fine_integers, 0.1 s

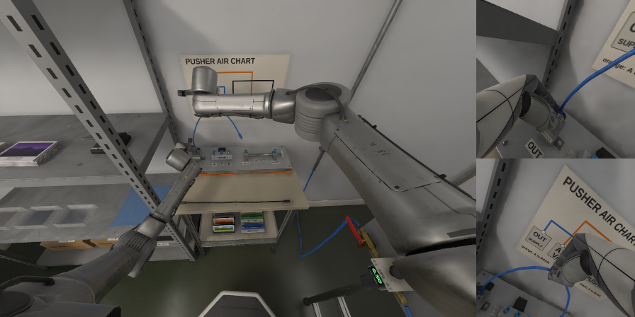R 805 164 325, 26 2 -97, 96 7 26, 0, tips 17 43 135, 18 56 136, 7 49 67, -11 46 60. L 791 285 99, 68 -40 -61, -50 -86 0, 0, tips 17 -40 134, 18 -62 135, 7 -49 68, -11 -46 60. Base. Head 3 44. Camera 139 6 668, 71 4 -70, 5 -100 0
80499,16402,32464,20141,21552,2853,0,1720,4275,13470,1783,5591,13577,689,4866,6739,-1087,4631,5999,79124,28474,9862,25403,-6852,12467,0,1676,-3954,13386,1777,-6175,13511,709,-4865,6788,-1073,-4609,6016,0,0,0,536,7686

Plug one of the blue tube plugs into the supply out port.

80513,16409,32452,20142,21552,2853,0,1857,5731,13037,1995,4267,13151,691,4840,6768,-1085,4617,6030,79160,28574,10114,25420,-6834,12450,43,2085,-7003,12069,2245,-3258,12026,704,-4866,6777,-1074,-4623,6069,7,4,0,530,7679
